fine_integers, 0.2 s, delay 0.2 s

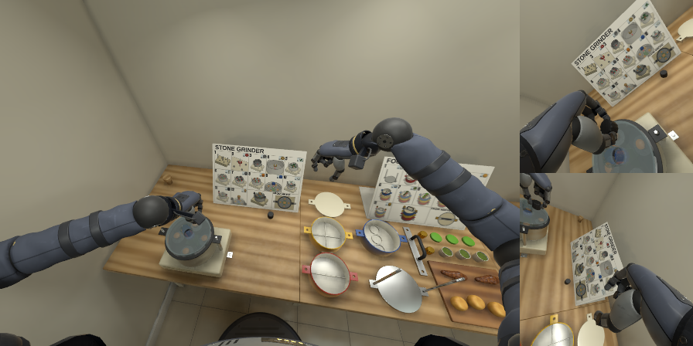R 531 -199 377, 0 0 -100, 70 71 0, 27, tips 14 18 124, 15 75 126, 6 44 74, -10 40 66, -22 39 60. L 451 210 251, 0 0 -100, -98 20 0, 11, tips 15 -28 124, 16 -64 125, 7 -45 63, -10 -42 56, -22 -42 51. Base. Head 0 49. Camera 128 0 833, 66 0 -75, 0 -100 0
53069,-19947,37658,-11918,-29052,34,2668,1434,1778,12401,1497,7539,12563,607,4354,7420,-977,4016,6563,-2154,3947,5966,45111,20995,25121,19912,-24293,41,1139,1545,-2814,12438,1573,-6430,12533,664,-4477,6301,-1009,-4227,5600,-2175,-4159,5098,0,0,0,12,8495

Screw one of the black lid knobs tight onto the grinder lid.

53076,-19938,37656,-11922,-29056,45,2709,1361,1700,12399,1490,7506,12564,599,4366,7444,-980,4002,6525,-2182,3963,5914,44295,29196,25230,20555,-23745,-125,0,1845,-4114,12038,1738,-5161,12153,664,-4480,6293,-1015,-4289,5587,-2134,-4159,5094,10,0,3,-11,8484
